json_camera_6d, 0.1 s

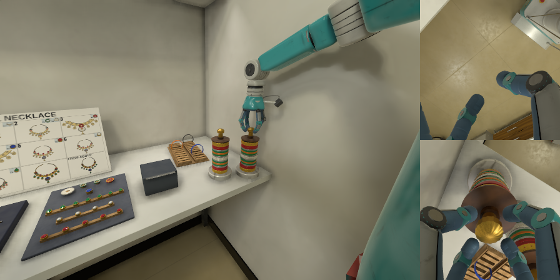R 166 -46 652, 0 94 35, -96 10 -25, 38, tips 0 -26 123, 26 0 123, 0 25 123, -26 0 124. L -462 -47 -59, 0 94 35, 81 -21 55, 23, tips 0 18 123, 96 0 109, 0 -18 123, -96 0 109. Base. Head -46 21. Camera 1194, 0 -93 -36
{"right": {"position": [0.166, -0.046, 0.652], "rotation": [0.270, 0.341, -0.901, -0.963, 0.097, -0.252], "gripper": 0.038, "thumb": [0.000, -0.026, 0.123], "index": [0.026, 0.000, 0.123], "middle": [0.000, 0.025, 0.123], "ring": [-0.026, 0.000, 0.124]}, "left": {"position": [-0.462, -0.047, -0.059], "rotation": [-0.591, -0.285, 0.755, 0.806, -0.210, 0.553], "gripper": 0.023, "thumb": [0.000, 0.018, 0.123], "index": [0.096, 0.000, 0.109], "middle": [0.000, -0.018, 0.123], "ring": [-0.096, 0.000, 0.109]}, "base": [0.000, 0.000, 0.000], "head": [-0.800, 0.363]}

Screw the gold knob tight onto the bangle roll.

{"right": {"position": [0.165, -0.047, 0.652], "rotation": [0.268, 0.343, -0.900, -0.963, 0.097, -0.250], "gripper": 0.027, "thumb": [0.000, -0.017, 0.123], "index": [0.017, 0.000, 0.123], "middle": [0.000, 0.017, 0.123], "ring": [-0.017, 0.000, 0.124]}, "left": {"position": [-0.462, -0.046, -0.059], "rotation": [-0.591, -0.284, 0.755, 0.807, -0.210, 0.553], "gripper": 0.023, "thumb": [0.000, 0.018, 0.123], "index": [0.096, 0.000, 0.109], "middle": [0.000, -0.018, 0.123], "ring": [-0.095, 0.000, 0.109]}, "base": [0.000, 0.000, 0.000], "head": [-0.799, 0.363]}
